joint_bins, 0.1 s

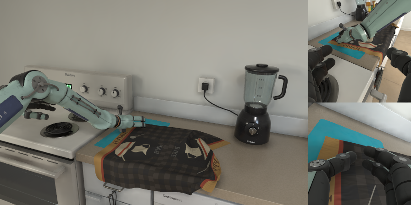R joints -16 68 -42 72 20 -23 81, 955 -334 36, 89 -24 -38, -9 -93 36, 12, tips 0 -18 177, 15 17 178, -15 16 178. L joints 39 51 65 125 3 -16 25, 609 -61 189, 51 -82 -27, -85 -52 0, 109, tips 0 67 177, 15 -65 178, -15 -65 179. Torso joints 486. Camera -138 -862 569, 88 35 -32, 38 -93 1

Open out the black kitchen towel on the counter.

128 128 128 128 128 128 128 20 128 128 128 128 128 128 128 128 128 128 128 128 128 128 128 128 183 128 128 128 128 128 128 128 128 128 128
